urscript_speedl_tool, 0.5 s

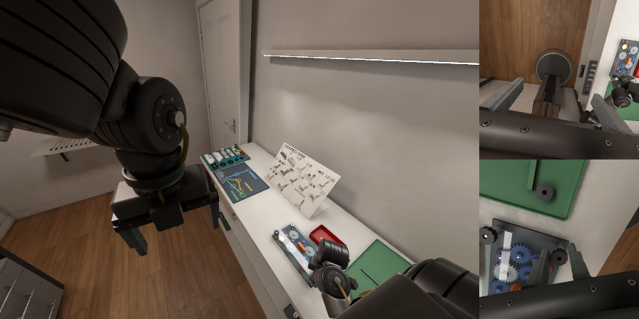R 299 748 253, 0 100 0, -50 0 -87, 29. L -102 262 157, 0 100 0, 92 0 39, 110. Base. Head -23 34. Camera 799, 0 57 82, 100 0 0

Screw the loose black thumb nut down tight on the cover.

speedl(in_tool([-0.049, -0.009, 0.000, 0.00, 0.00, 0.00]), a=5) # right
rq_move(189) # right
speedl(in_tool([0.000, 0.000, 0.000, 0.00, 0.00, 0.00]), a=5) # left
rq_move(0) # left
set_base([0.000, 0.000, 0.000])
set_head([0.00, 0.00])
